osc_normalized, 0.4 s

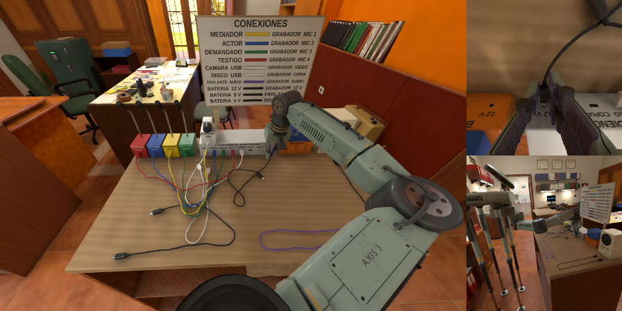R 782 -158 48, 21 2 -98, -5 100 1, 12. Base. Head 0 41. Camera 240 0 506, 75 0 -66, 0 -100 0

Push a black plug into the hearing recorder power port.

[0.000, 0.000, 0.000, 0.000, 0.001, 0.014, 0.86, 0.000, 0.000, 0.000, 0.000, 0.000]
